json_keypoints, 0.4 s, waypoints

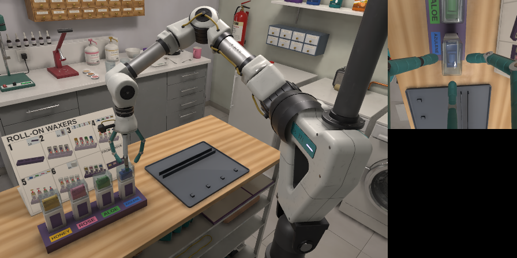R 503 -328 185, 1 -1 -100, 4 -100 1, 52, tips 0 -33 199, 28 16 200, -28 16 200. Base. Camera 395 517 811, -13 -86 -49, -99 11 6
{"arm": {"points": [501.1, -326.1, 305.0, 501.3, -291.9, 184.5, 503.9, -363.5, 185.5], "thumb": [0.0, -32.6, 199.3], "index": [27.7, 16.0, 199.8], "middle": [-27.6, 16.1, 199.8]}, "base": [0.0, 0.0, 0.000]}

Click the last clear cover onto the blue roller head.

{"arm": {"points": [478.1, -337.0, 364.7, 477.7, -290.3, 244.1, 481.2, -387.0, 245.4], "thumb": [0.0, -46.2, 199.3], "index": [39.3, 22.8, 199.8], "middle": [-39.7, 22.8, 199.8]}, "base": [-0.2, 0.0, 0.000]}
